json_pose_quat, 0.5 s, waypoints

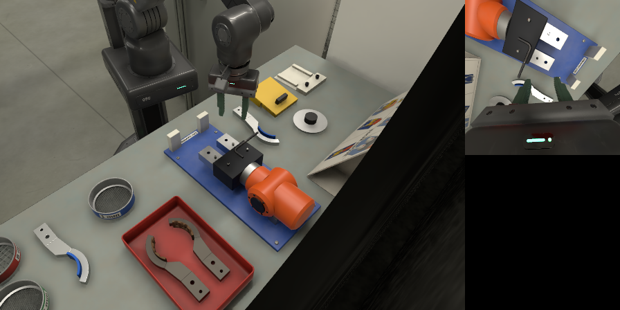R 520 55 151, 1 0 -100, -69 -73 0, 47. Base. Camera 1059 -277 723, -55 34 -76, 51 86 2
{"arm": {"position": [0.520, 0.055, 0.151], "rotation": [0.000, 0.929, -0.370, 0.004], "gripper": 0.047}, "base": [0.000, 0.000, 0.000]}

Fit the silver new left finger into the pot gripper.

{"arm": {"position": [0.467, 0.134, 0.123], "rotation": [0.000, 0.997, -0.081, 0.001]}}
